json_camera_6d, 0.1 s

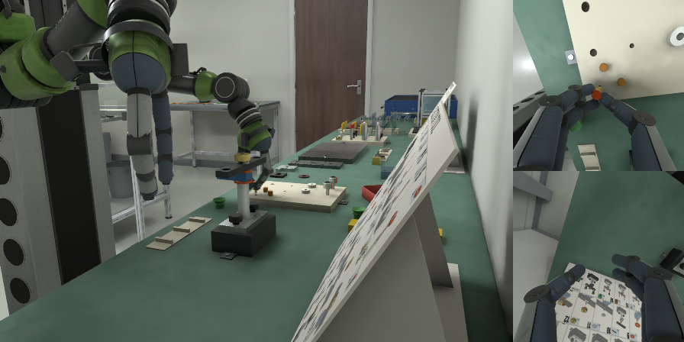R -110 6 435, 3 97 23, -12 -22 97, 38, tips 0 -28 145, 12 27 147, -12 27 147. L -5 29 1032, 1 95 30, 78 18 -59, 2, tips 0 9 145, 12 -14 147, -12 -6 145. Base. Camera 313, -3 -97 -23
{"right": {"position": [-0.110, 0.006, 0.435], "rotation": [-0.992, 0.058, -0.113, -0.123, -0.221, 0.967], "gripper": 0.038, "thumb": [0.000, -0.028, 0.145], "index": [0.012, 0.027, 0.147], "middle": [-0.012, 0.027, 0.147]}, "left": {"position": [-0.005, 0.029, 1.032], "rotation": [0.623, -0.240, 0.745, 0.782, 0.184, -0.595], "gripper": 0.002, "thumb": [0.000, 0.009, 0.145], "index": [0.012, -0.014, 0.147], "middle": [-0.012, -0.006, 0.145]}, "base": [0.000, 0.000, 0.000]}

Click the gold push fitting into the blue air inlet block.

{"right": {"position": [-0.110, 0.006, 0.435], "rotation": [-0.992, 0.058, -0.113, -0.123, -0.222, 0.967], "gripper": 0.038, "thumb": [0.000, -0.028, 0.146], "index": [0.012, 0.027, 0.146], "middle": [-0.012, 0.027, 0.147]}, "left": {"position": [-0.004, 0.025, 1.031], "rotation": [0.623, -0.240, 0.745, 0.782, 0.185, -0.595], "gripper": 0.000, "thumb": [0.000, 0.001, 0.142], "index": [0.012, -0.003, 0.144], "middle": [-0.012, -0.003, 0.144]}, "base": [0.000, 0.000, 0.000]}
